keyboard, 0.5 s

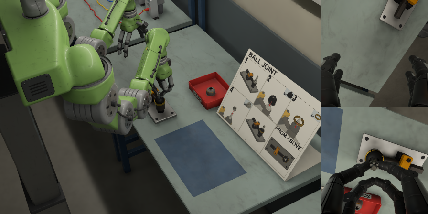R -86 1150 1369, 0 100 -1, -71 0 71, 10, tips 19 -13 145, 18 13 145, -18 4 145, -18 -5 146. L -203 1079 1611, 0 100 0, -64 0 -77, 126, tips 18 74 146, 18 -74 146, -18 -74 147, -18 74 147. Base. Camera 1260, -5 67 74, 100 8 0

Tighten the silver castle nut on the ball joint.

R> d2 f1 s2 e10 x10 index 1 1 1
